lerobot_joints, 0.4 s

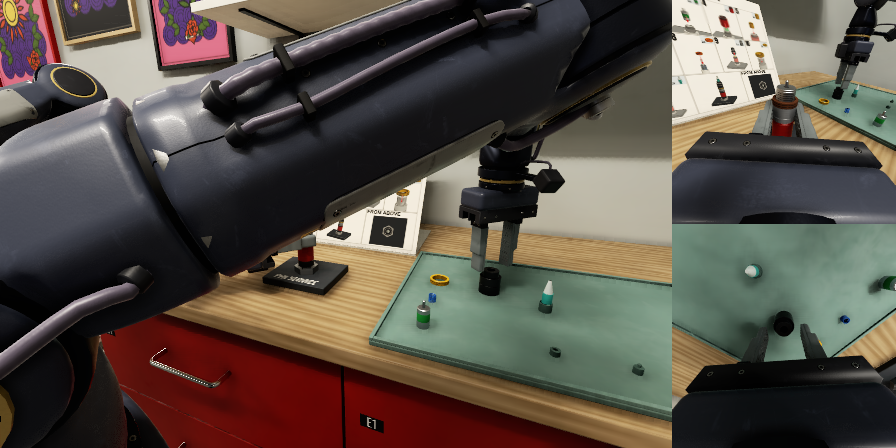R joints 38 56 46 55 -58 81 -41, 591 -420 65, 0 0 -100, -68 73 1, 46. L joints 0 69 18 109 150 65 -29, 543 -100 82, 73 -68 -1, -68 -73 0, 29. Torso joints 531. Base. Camera 16 -403 288, 87 40 -29, 41 -91 -3
{"right_j1.pos": 38.2, "right_j2.pos": 56.3, "right_j3.pos": 46.1, "right_j4.pos": 55.1, "right_j5.pos": -57.6, "right_j6.pos": 81.2, "right_j7.pos": -41.4, "right_grip.pos": 42, "left_j1.pos": 0.0, "left_j2.pos": 69.5, "left_j3.pos": 18.1, "left_j4.pos": 109.3, "left_j5.pos": 149.7, "left_j6.pos": 65.3, "left_j7.pos": -29.1, "left_grip.pos": 26, "t1.pos": 531.5, "forward.pos": 0.0, "left.pos": 0.0, "turn_left.pos": 0.0}

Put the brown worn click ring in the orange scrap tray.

{"right_j1.pos": 36.9, "right_j2.pos": 52.4, "right_j3.pos": 49.0, "right_j4.pos": 58.6, "right_j5.pos": -56.9, "right_j6.pos": 84.2, "right_j7.pos": -48.2, "right_grip.pos": 42, "left_j1.pos": -0.2, "left_j2.pos": 68.7, "left_j3.pos": 18.3, "left_j4.pos": 109.8, "left_j5.pos": 150.1, "left_j6.pos": 65.0, "left_j7.pos": -29.1, "left_grip.pos": 0, "t1.pos": 526.7, "forward.pos": 0.0, "left.pos": 0.2, "turn_left.pos": 0.0}
